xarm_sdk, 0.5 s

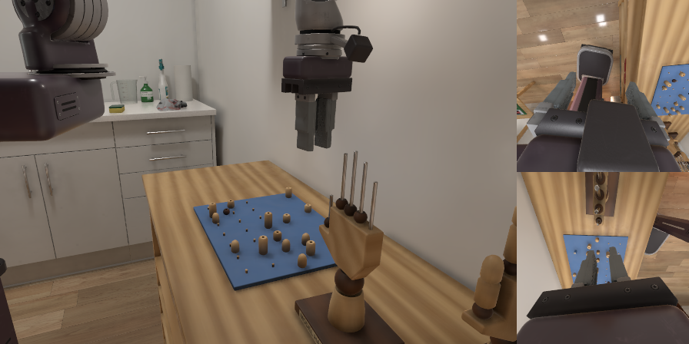R -44 -575 276, 0 0 -100, -49 87 0, 25. L 347 -48 276, 0 0 -100, 0 -100 0, 94. Base. Camera -555 -450 394, 95 -7 -31, -8 -100 0
right.set_servo_cartesian([-44.3, -575.1, 275.6, 179.8, 0.1, -150.8])
right.set_gripper_position(229)
left.set_servo_cartesian([346.7, -47.7, 275.9, -180.0, -0.1, 0.0])
left.set_gripper_position(850)
base.move(0.0, 0.0, 0.0)

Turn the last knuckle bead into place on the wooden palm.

right.set_servo_cartesian([59.3, -530.3, 226.0, 179.6, 0.3, -133.6])
right.set_gripper_position(275)
left.set_servo_cartesian([346.5, -47.9, 276.0, -180.0, -0.1, 0.0])
base.move(-0.1, -0.1, 0.0)
